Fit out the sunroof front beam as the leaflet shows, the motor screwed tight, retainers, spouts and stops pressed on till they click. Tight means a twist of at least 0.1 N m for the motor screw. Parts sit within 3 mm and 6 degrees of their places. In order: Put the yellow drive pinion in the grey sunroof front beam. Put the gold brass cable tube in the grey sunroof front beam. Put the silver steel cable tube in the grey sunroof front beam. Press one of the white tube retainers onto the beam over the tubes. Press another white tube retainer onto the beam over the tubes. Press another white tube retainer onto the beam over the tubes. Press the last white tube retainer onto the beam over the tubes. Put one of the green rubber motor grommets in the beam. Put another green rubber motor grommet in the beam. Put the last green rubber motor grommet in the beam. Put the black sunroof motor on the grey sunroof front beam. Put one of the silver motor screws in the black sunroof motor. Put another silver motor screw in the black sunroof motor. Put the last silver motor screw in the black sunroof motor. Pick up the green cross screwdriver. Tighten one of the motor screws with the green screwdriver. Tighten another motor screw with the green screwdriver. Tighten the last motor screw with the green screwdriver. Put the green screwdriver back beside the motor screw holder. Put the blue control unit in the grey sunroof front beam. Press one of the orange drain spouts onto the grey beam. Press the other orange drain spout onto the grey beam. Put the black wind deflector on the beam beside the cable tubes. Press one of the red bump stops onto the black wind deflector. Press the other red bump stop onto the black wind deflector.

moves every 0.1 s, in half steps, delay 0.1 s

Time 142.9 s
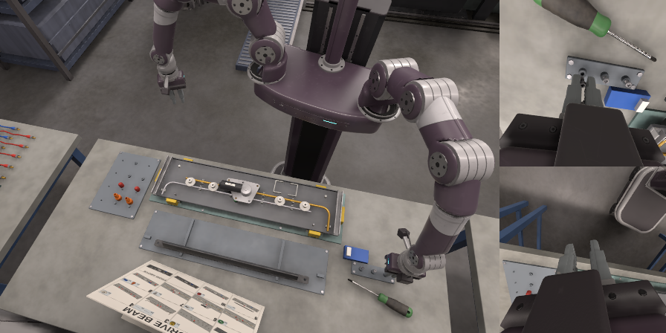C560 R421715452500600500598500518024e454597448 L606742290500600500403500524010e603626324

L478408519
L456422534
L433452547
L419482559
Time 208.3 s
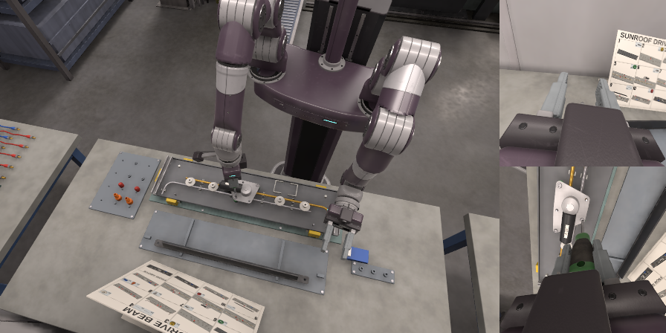C560 R482702354500600500527500404031e494587391 L551698293463507407407500537045e572626344

R499498504500406500500
R500498503500442500500
hold
hold
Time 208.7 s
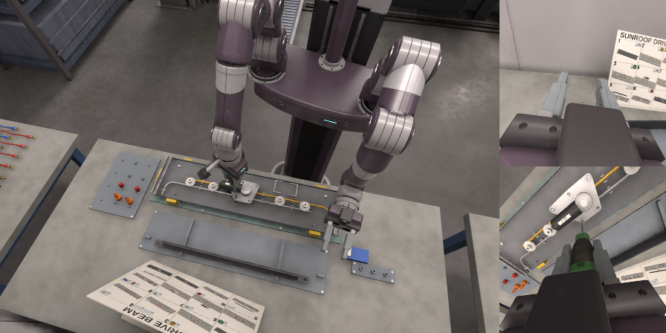C560 R482702354500600500579500438031e494587391 L551698293463507407407500537045e572626344

hold
R499502502
R499506502500506500500
R499504502500544500500
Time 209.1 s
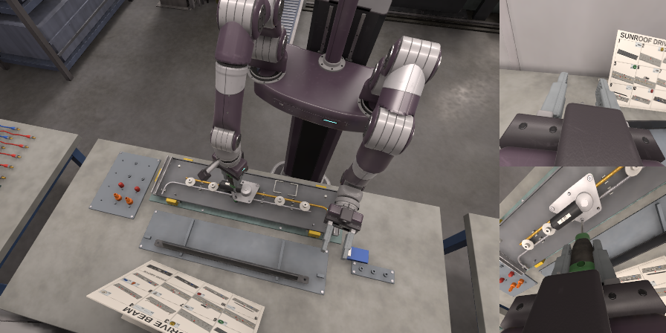C560 R481703354500600500579500438031e493588391 L551698293463507407407500537045e572626344

R500502503500584500500
R500502503499600502500
R500502503499604502500
R500502503500604500500
